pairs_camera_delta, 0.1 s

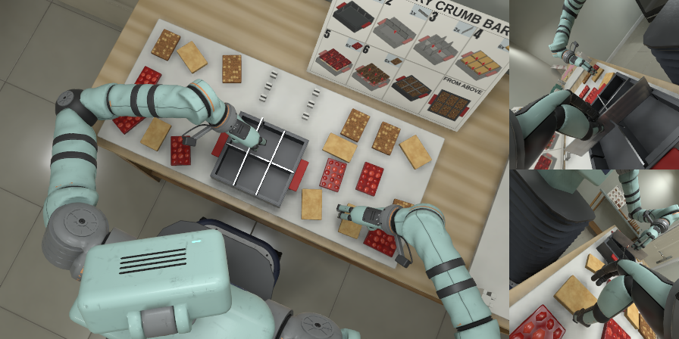R 241 120 1054, 0 18 98, -93 -36 7, 57, tips 12 5 105, 17 74 106, 3 74 105. L -8 -59 1042, 14 15 98, -90 -40 19, 0, tips 12 -35 104, 18 -44 105, 2 -44 105. Base. Camera 1112, 0 -18 -98

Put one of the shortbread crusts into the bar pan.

R: position x=+0 y=+0 z=+0 grip=+1 thumb thumb_x=+0 thumb_y=+0 thumb_z=+0 index index_x=+0 index_y=+0 index_z=+0 middle middle_x=+0 middle_y=+0 middle_z=+0 | L: position x=+0 y=+0 z=+1 rotation rx=-0.7 ry=-0.3 rz=+0.1 thumb thumb_x=+4 thumb_y=-32 thumb_z=-20 index index_x=-2 index_y=+23 index_z=-13 middle middle_x=+3 middle_y=+13 middle_z=-8 | base forward=+0 left=+0 turn_left=+0.0
